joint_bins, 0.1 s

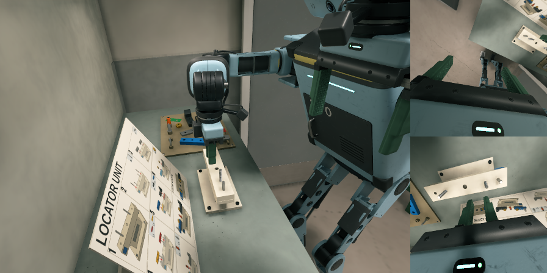R joints 116 11 -84 80 -90 97 -100, 526 -15 1011, 1 -1 -100, 19 98 -1, 24. L joints 149 51 -89 97 118 -115 52, 432 292 1239, 0 0 -100, 0 -100 0, 110. Torso joints 434. Base. Camera 721 501 1407, -28 -81 -51, -93 36 -5

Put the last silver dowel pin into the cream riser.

127 140 129 134 128 128 122 54 128 128 128 128 128 128 128 255 128 128 128 128
